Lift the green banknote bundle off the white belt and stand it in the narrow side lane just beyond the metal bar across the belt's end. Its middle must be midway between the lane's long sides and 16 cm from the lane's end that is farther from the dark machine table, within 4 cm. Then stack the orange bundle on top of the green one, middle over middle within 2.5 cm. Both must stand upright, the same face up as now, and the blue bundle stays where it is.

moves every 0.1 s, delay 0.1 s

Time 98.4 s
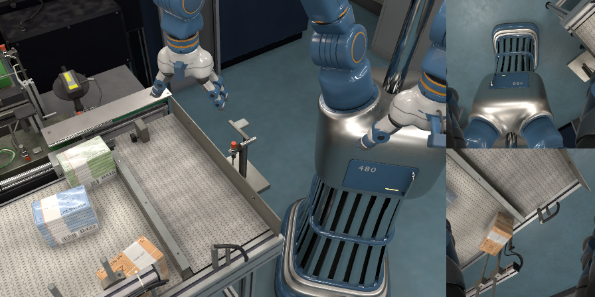C546 R479634418501600500598499480115t500428616i515570617m485570617e534572472 L574619363500600500402500522114t500572616i515429617m485429617e627581418

hold
R493504503t500505500i500494500m500494500
R483512507499501501500t500509501i500492501m500492501
R473521511497505502500t500505502i500497501m500497501
R466527514496508503500t500500499i500500499m500500499
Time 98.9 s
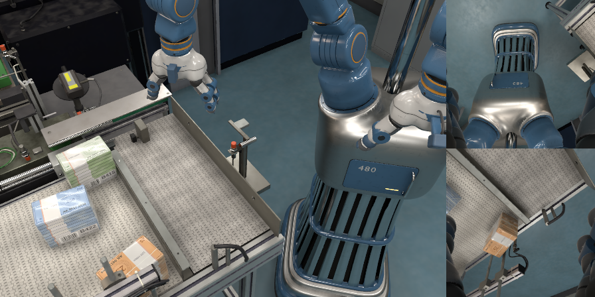C546 R472639420499600498597500477107t500435617i515564618m485564618e531574471 L574620362500600500403500522114t500572616i515429617m485429617e627581417

R461528516495511505500t500502499i500497499m500497499 L500499501
R460529517494513506500t500502499i500497499m500497499
R461529516493513506500t500503499i500497499m500497499
R462530515493513506500t500504501i500497501m500497501
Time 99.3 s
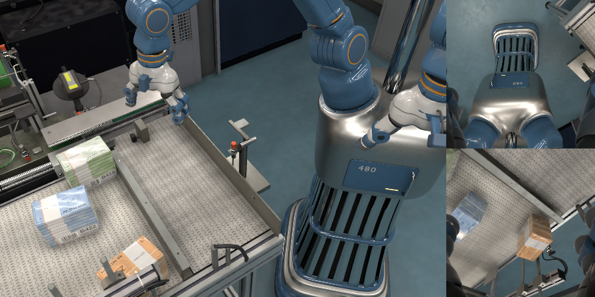C546 R453654428490599489590505457102t500437616i515561617m485561617e525578469 L574619363500600500403500522114t500572616i515429617m485429617e627581418

R461529515493513506500t500511502i500491502m500491502
R459528515493513506500t500501500i500498500m500498500
R458528516493513506500t500505500i500495500m500495500
R459529516493513506500t500496499i500503499m500503499
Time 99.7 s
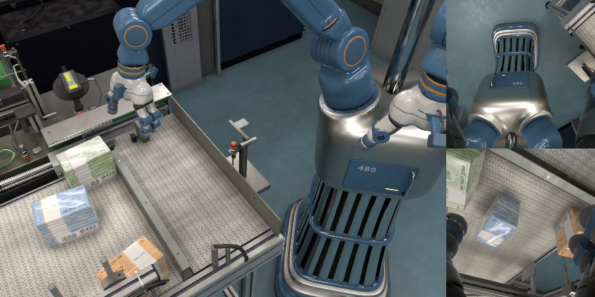C546 R435667435479596482579506439091t500442617i515556618m485556618e516585466 L574619363500600500403500522114t500572616i515429617m485429617e627581418

R460529515493513506500t500496499i500504499m500504499
R460530515493513506500
R462529515494512506500
R464528513495510505500
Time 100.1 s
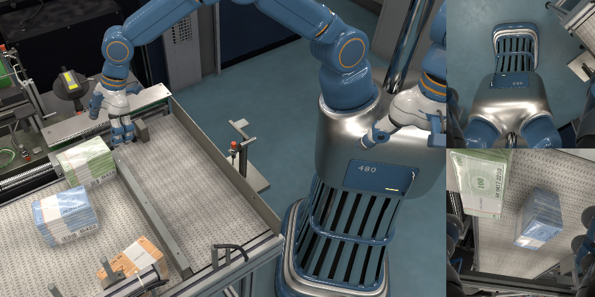C546 R418680441468592479566506425099t500438616i515560617m485560617e506597466 L574619363500600500403500522114t500572616i515429617m485429617e627581418

R470523511496506504500
R476518509497503503500
R485511505
hold
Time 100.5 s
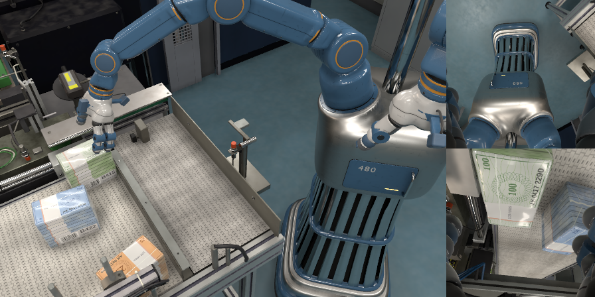C546 R409687444465591477563505422100t500438616i515560617m485560617e499607467 L574619363500600500403500522114t500572616i515429617m485429617e627581418

R499500500
hold
hold
R496504497500501500500
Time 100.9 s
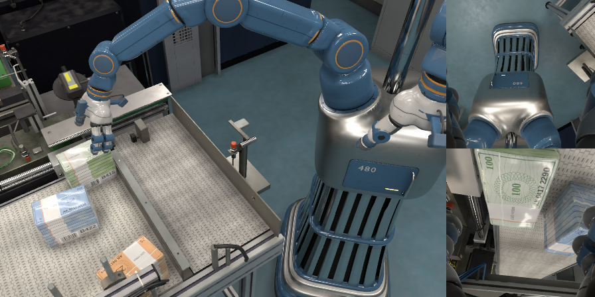C546 R409687444464590477563505422100t500438616i515560617m485560617e499608467 L574619363500600500403500522114t500572616i515429617m485429617e627581418

R488511493500503500500
R485520491500503500500
R486527492500502500500
R492528495500502500500
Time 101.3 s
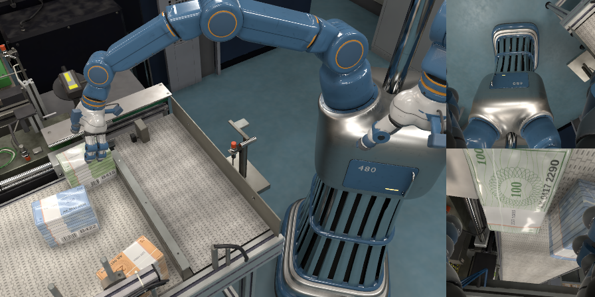C546 R403697441464591479560505420100t500438616i515560617m485560617e494619464 L573620363500600500403500522114t500572616i515429617m485429617e627581418

R497525498
R500520500
R501516501
R501511501
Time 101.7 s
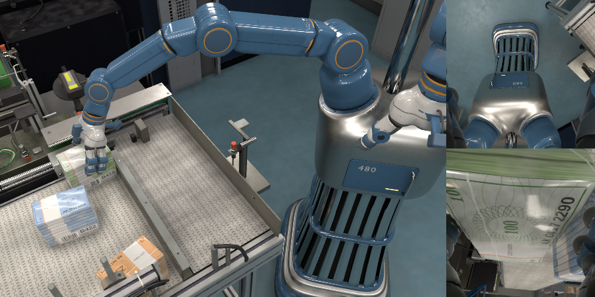C546 R402705440464591479559505419100t500438616i515560617m485560617e493625463 L574619363500600500403500522114t500572616i515429617m485429617e627581418

hold
R500500500
hold
Ri500499500m500499500
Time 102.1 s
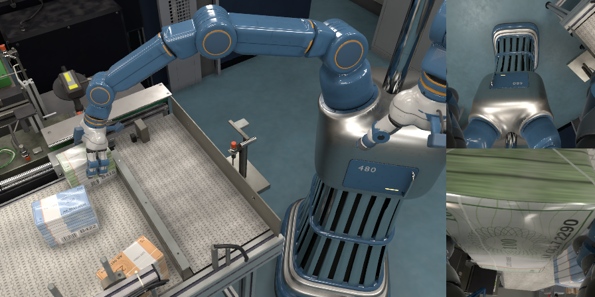C546 R402706440463591479559505419100t500438616i515560617m485560617e492626463 L574619363500600500403500522114t500572616i515429617m485429617e627581417

Rt500505500i500494500m500494500
Rt500511500i500488500m500488500
Rt500511500i500488500m500488500
Rt500497500i500488500m500488500
Ri500488500m500488500
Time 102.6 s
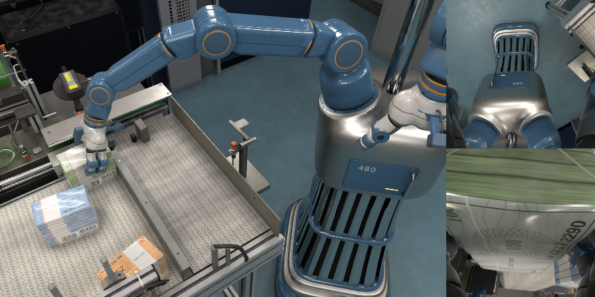C546 R402706440464591479559505419081t500443616i515547617m485547617e492626463 L574619363500600500403500522114t500572616i515429617m485429617e627581417

Rt500502500i500499500m500499500
Rt500512500i500498500m500498500
Rt500519499i500494499m500494499
Rt500520498i500490499m500490499
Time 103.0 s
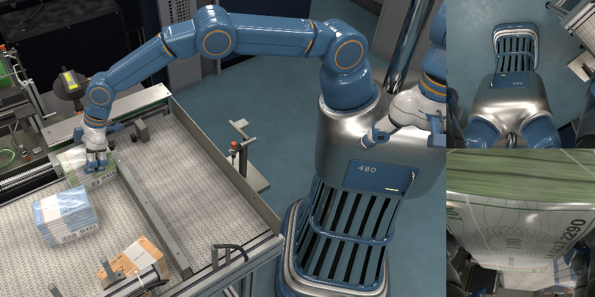C546 R402706441463591479559505419074t500448616i515545617m485544617e492626463 L573619363500600500403500522114t500572616i515429617m485429617e627581417

Ri500489499m500490499
Rt500519498i500485498m500486498
hold
hold
R502490500
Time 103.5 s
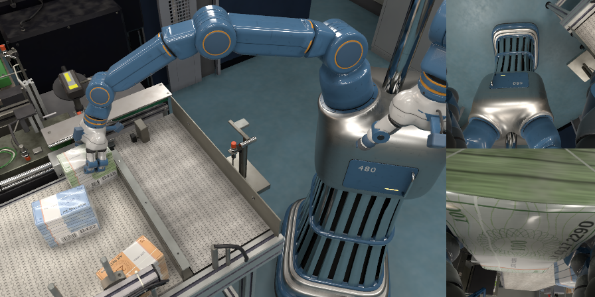C546 R402706441464591478559505419072t500449616i515545617m485544617e492626463 L574619363500600500403500522114t500572616i515429617m485429617e627581417

R503479499
R507464498500501501500
R513454498500503501500
R522456495500508500500
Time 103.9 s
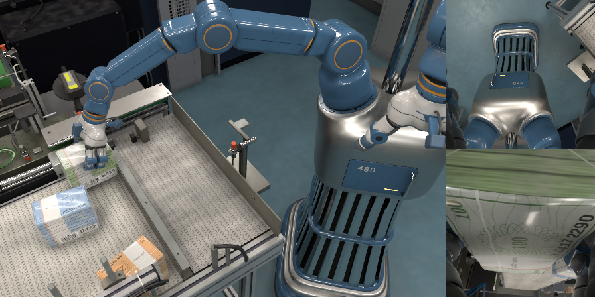C546 R404697440463591479558505419072t500450616i516545618m485544618e496615463 L573620363500600500403500522114t500572616i515429617m485429617e627581417

R529467492501514500500
R530480490501517500500
R529490490500518500500
R528495491500518500500e522482473
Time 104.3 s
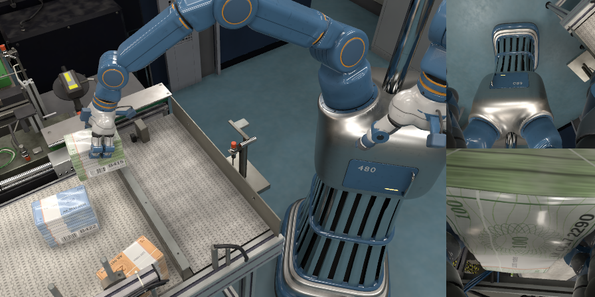C546 R416686436460591488540505408072t500450616i516545618m486544618e507600456 L573620362500600500403500522114t500572616i515429617m485429617e627581417

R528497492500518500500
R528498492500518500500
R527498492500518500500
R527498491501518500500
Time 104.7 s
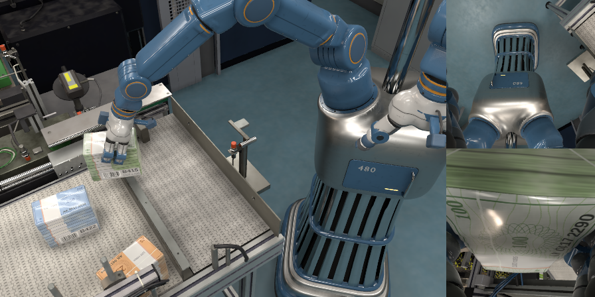C546 R429687432458591499513505401072t500450616i516545618m486544618e516594444 L573620363500600500403500522114t500572616i515429617m485429617e627581418

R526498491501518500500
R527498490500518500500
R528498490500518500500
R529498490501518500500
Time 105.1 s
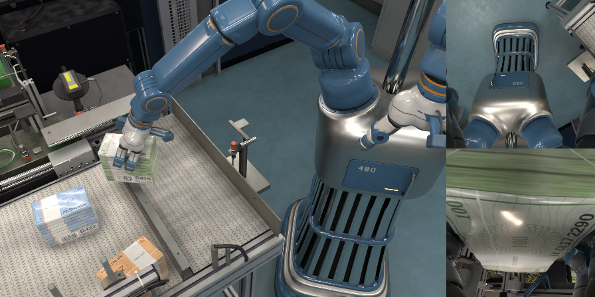C546 R442686427459591512481504402058t500458616i516539617m485538617e526593433 L574619363500600500403500522114t500572616i515429617m485429617e627581417

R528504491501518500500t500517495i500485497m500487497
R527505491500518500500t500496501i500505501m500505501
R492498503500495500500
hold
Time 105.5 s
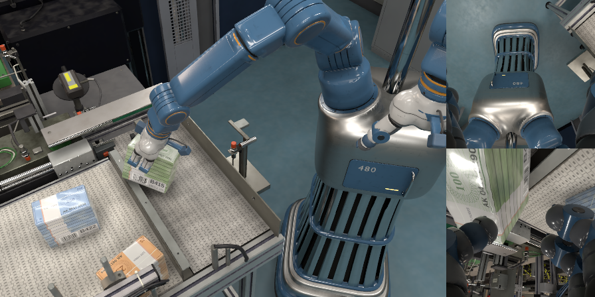C546 R449686424461590518468505405047t500465615i515534617m485534616e532594427 L574620362500600500403500522114t500572616i515429617m485429617e627581418

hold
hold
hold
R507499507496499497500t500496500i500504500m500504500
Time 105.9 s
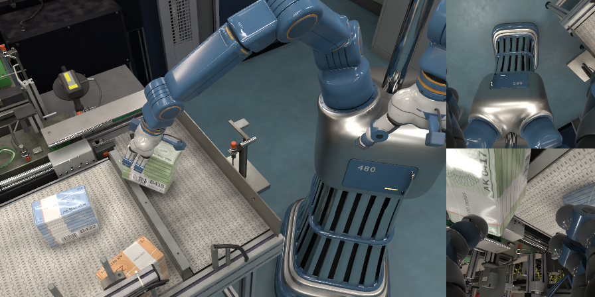C546 R447686425460590516472505404055t500460616i515538617m485538617e530594429 L574620362500600500403500522114t500572616i515429617m485429617e627581417

R512500516492498494500t500491500i500509500m500510500
R514500520489498493500t500486500i500514500m500514500
R515500518487498492500t500483500i500518500m500517500
R516500517487497492500t500483500i500518500m500519500
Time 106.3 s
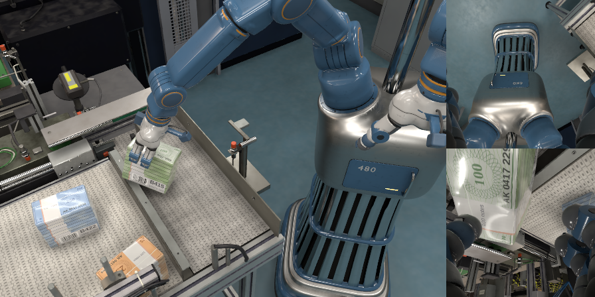C546 R452686432468595503474495404074t500451616i515548618m485548617e526585445 L574619363500600500403500522114t500572616i515429617m485429617e627581417

R516499517487497492500t500486500i500512500
R516499518489498493500t500491499i500509499
R515499516492498494500
R509499509495499497500i500503500
